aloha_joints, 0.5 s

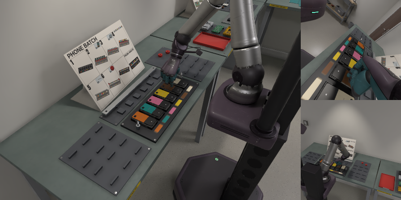R joints 30 29 12 118 38 53 -138, 384 -6 36, 0 0 -100, 0 100 0, 0, tips 21 44 80, 17 48 124, 6 44 75, -10 40 66, -22 39 60. Torso joints 680. Camera 5 819 737, 39 -64 -67, -85 -52 0
[0.527, 0.510, 0.213, 2.065, 0.657, 0.921, -2.400, 0.00, 0.021, 0.044, 0.080, 0.017, 0.048, 0.124, 0.006, 0.044, 0.075, -0.010, 0.040, 0.066, -0.022, 0.039, 0.060, 0.680]

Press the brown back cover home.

[0.528, 0.541, 0.216, 2.062, 0.661, 0.895, -2.415, 0.00, 0.021, 0.044, 0.080, 0.017, 0.048, 0.125, 0.006, 0.044, 0.075, -0.010, 0.040, 0.067, -0.022, 0.039, 0.060, 0.680]
